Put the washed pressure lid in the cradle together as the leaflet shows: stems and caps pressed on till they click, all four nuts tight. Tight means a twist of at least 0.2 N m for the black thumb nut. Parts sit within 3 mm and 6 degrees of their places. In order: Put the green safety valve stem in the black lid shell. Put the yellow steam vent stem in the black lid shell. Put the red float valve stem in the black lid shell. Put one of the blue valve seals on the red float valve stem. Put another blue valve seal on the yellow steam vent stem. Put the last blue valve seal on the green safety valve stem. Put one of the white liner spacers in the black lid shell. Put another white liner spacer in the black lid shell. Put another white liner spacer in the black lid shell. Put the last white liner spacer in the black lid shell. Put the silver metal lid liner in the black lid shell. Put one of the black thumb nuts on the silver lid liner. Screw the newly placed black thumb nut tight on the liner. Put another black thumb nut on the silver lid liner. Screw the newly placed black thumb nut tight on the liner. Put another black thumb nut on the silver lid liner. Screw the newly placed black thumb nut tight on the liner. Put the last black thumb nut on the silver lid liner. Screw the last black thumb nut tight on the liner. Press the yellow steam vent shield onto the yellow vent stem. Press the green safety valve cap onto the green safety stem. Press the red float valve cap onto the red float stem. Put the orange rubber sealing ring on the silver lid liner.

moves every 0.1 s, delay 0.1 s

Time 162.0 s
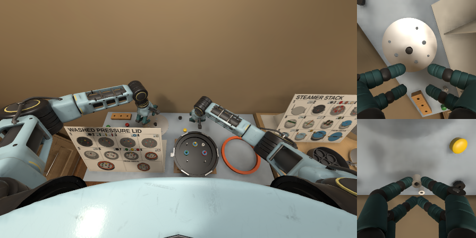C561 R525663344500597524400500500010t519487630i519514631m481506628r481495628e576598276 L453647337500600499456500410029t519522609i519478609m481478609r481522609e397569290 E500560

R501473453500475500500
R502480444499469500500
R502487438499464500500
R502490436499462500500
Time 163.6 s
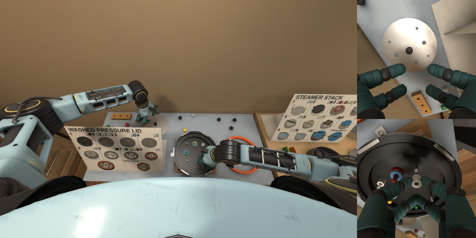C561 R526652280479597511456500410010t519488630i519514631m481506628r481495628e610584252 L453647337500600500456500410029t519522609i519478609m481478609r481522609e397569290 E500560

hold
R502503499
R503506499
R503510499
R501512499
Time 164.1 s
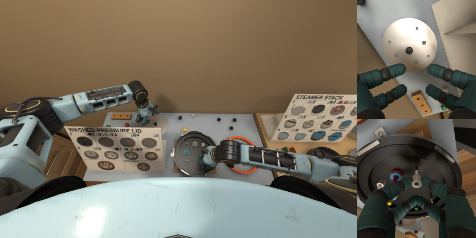C561 R527653280479597511456500410010t519488630i519514631m481506628r481495628e610583252 L453647337500600500456500410029t519522609i519478609m481478609r481522609e397569290 E500560

R500513499
R500513499
R500513499
R500513499
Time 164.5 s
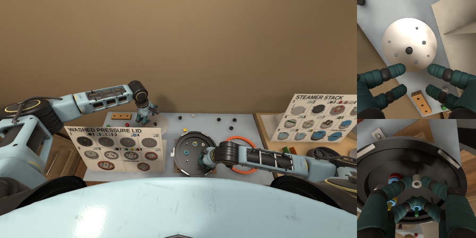C561 R527657280479597511456500410010t519488630i519514631m481506628r481495628e609585252 L453647337500600500456500410029t519522609i519478609m481478609r481522609e397569290 E500560

R500512499
R500510499
hold
hold
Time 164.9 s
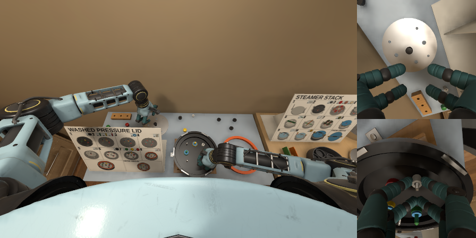C561 R527662280479597511456500410010t519488630i519514631m481506628r481495628e608586251 L453647337500600500456500410029t519522609i519478609m481478609r481522609e397569290 E500560

hold
R501500498
hold
Rt500508497i500484493m500491496r500509496
R500499499t500503499i500495498m500497499r500503499
R500498499t500499500i500501500m500501500r500499500
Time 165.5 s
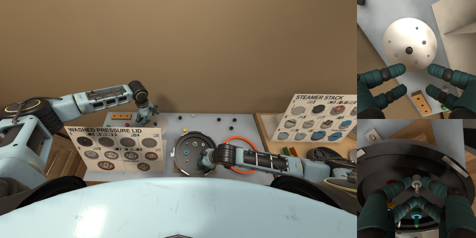C561 R527662280479597511456500410010t519487630i519514631m481507628r481495628e608586251 L453647337500600500456500410029t519522609i519478609m481478609r481522609e397569290 E500560

R500496499t500497500i500503500m500503500r500497500
R500492499t500497500i500503500m500504500r500497500
R500487499
R500481500i500501500m500504501r500494501
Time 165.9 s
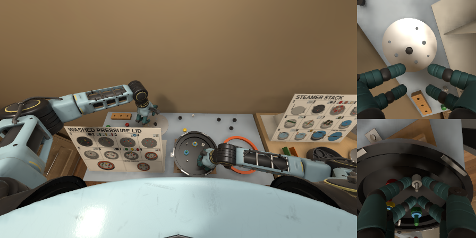C561 R527662280479597511456500410015t519485631i519516631m481509629r481493629e608586251 L453647337500600500456500410029t519522609i519478609m481478609r481522609e397569290 E500560

R499475504501501500500t500499500m500505501r500493501
R498472512501502501500t500495500i500504500m500509502r500489502
R496476528502508504500i500505500m500509501r500491501
R496483545504515507500t500496500i500504500m500507501r500493501
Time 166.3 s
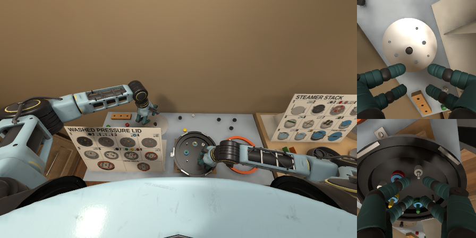C561 R527653282478597511455501411020t519482631i519518631m481515630r481485630e610584252 L453647337500600500456500410029t519522609i519478609m481478609r481522609e397569290 E500560

R495492556506521510500
R496499561509526511500
R496504562511529512500
R497506562513531512500
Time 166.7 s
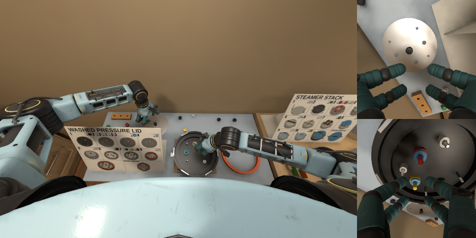C561 R525649297474594520440500420028t519478631i519522631m481521630r481479631e608584255 L453647337500600500456500410029t519522609i519478609m481478609r481522609e397569290 E500560

R497506561515533511500
R496506560516534509500e475527503
R496507560517533508500
R494508560518532506500
